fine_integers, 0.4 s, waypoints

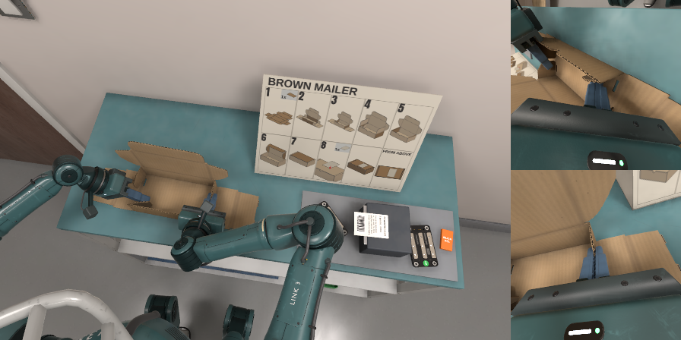R 463 -36 31, 82 -4 -57, -5 -100 -1, 2. L 436 149 27, -2 -67 -74, 3 74 -67, 0. Base. Camera 194 -191 938, 38 5 -93, 14 -99 0
46333,-3566,3070,27658,-753,14480,239,43609,14900,2702,-573,-29245,11327,0,0,0,0

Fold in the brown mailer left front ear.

46222,-3518,2862,27674,-709,14484,0,43915,14774,5203,-121,-29912,11713,49,-1,11,-2
